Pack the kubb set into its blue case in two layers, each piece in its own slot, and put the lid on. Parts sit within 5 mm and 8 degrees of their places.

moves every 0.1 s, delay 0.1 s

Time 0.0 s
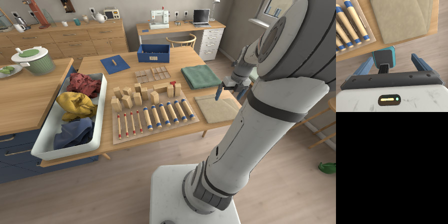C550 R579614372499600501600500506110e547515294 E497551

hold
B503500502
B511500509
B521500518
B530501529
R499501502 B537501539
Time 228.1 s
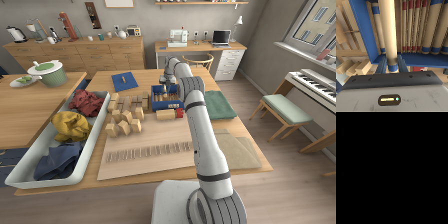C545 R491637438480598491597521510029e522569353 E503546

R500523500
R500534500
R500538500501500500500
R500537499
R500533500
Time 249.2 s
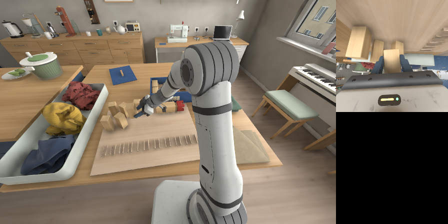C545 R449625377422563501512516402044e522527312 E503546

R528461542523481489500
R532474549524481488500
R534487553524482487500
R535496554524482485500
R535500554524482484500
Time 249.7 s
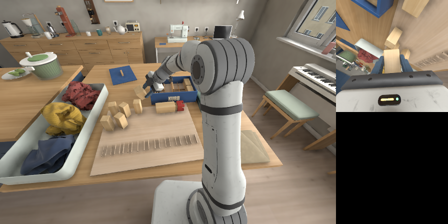C545 R464606400436577507549548427044e526527313 E503546

R535501554523483483500
R536502554523483482500
R536502555523484481500
R537502557522485479500
R537501559522486478500
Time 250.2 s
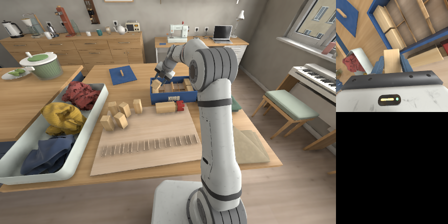C545 R483606429458587525582549471044e527535326 E503546

R538503560520487478500
R539506560519488478500
R537511558516490480500
R534515553514492482500
R526516540510494486500
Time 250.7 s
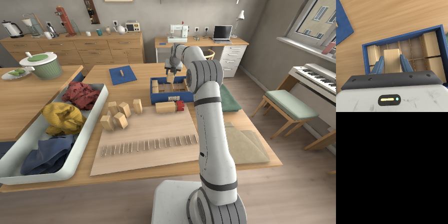C545 R503609461483585550598517505044e528549341 E503546

R515515525507497491500
R507509512504499496500
R502505505
hold
hold
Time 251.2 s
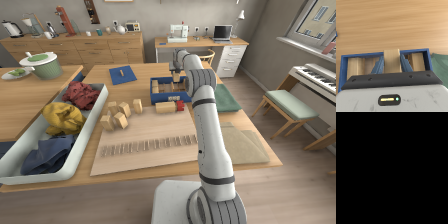C545 R511615474492581558599501512044e529559348 E503546

hold
hold
hold
R501511497
R502522496501501500500
R500527498
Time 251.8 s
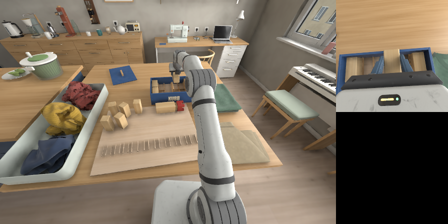C545 R511618474492581558599501511044e529558348 E503546

R498525499
R497522500
R498518500
R499515500500500500500
R499513500
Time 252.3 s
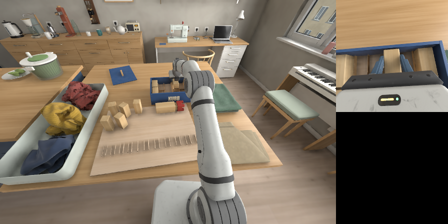C545 R511630474493580559599501511044e528561350 E503546

R499508500
R499503500
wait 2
R499501499500500500514
R499501499500500500505
hold
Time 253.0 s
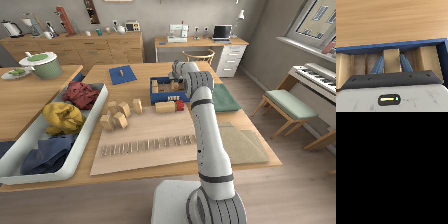C545 R511633474493580559599501511044e528562351 E503546

hold
R500492495500498498500
R500476489499495495500
R498460480499489489500
R494453473498482482500
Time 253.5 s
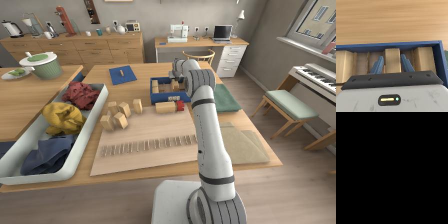C545 R511627471494581559599496516049e528559348 E503546

R488458469498478478512
R483467466498476477500
R480476465497475477500
R478483466498476478500
R477489467498476478500
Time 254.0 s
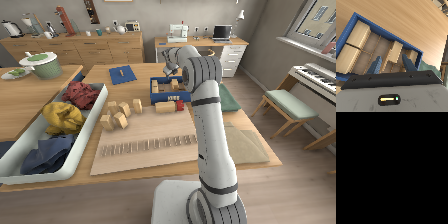C545 R503609453503583556574461555061e524542334 E503546

R477493467498475478500
R477495468499475478500
R477498469500475479500
R477499470499475479500
R477499471499476478500
